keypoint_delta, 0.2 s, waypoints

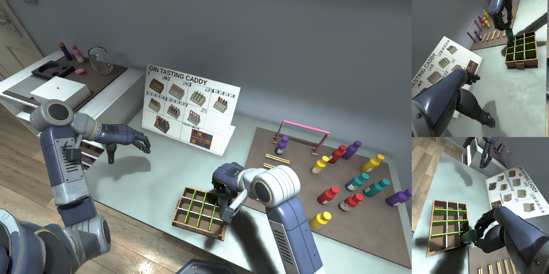R 55 560 242, 1 100 0, -63 1 77, 15, tips 15 28 124, 24 58 125, 6 58 125, -10 43 56, -22 42 51. L -249 527 352, 0 100 0, -92 0 -39, 96, tips 15 12 123, 21 -106 124, 4 -106 125, -13 -107 122, -28 -104 102. Base. Camera 710, 0 78 63, 100 0 0

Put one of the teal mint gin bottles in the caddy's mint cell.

R500518502491501507510501484t500512497i498496498m499493497r501499500l500500500 L500500501502501497500500501 B501500500
